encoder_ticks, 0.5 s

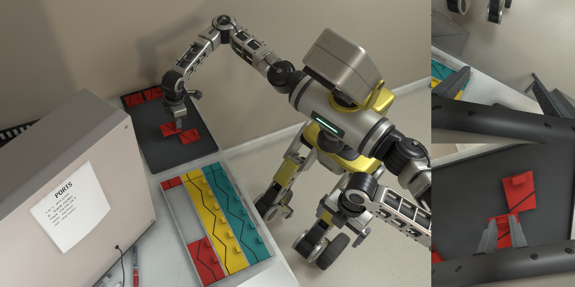R joints 56 98 -64 111 91 -80 33, 317 -474 61, 1 0 -100, 34 94 0, 21. L joints 102 60 -76 130 -70 104 -106, 309 209 197, 0 0 -100, 0 100 0, 110. Torso joints 298. Base. Camera 872 309 1176, -42 -44 -80, -72 69 1
2685,3168,1319,3308,3088,1132,2422,21,3203,2729,1179,3529,1252,3230,836,110,298,0,0,2048

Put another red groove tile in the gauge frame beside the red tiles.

2714,2939,1381,3350,2986,1012,2660,0,3203,2729,1179,3529,1252,3230,836,110,298,0,0,2048
